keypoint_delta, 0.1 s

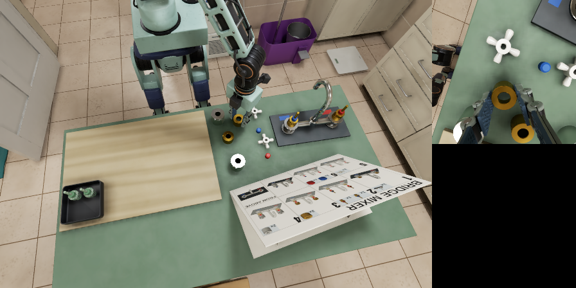R 89 717 413, 0 100 -1, 75 -1 -66, 39. Base. Camera 1639, 1 92 40, 100 -1 0

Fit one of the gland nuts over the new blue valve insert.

R509466499503500490496500512 B500500500
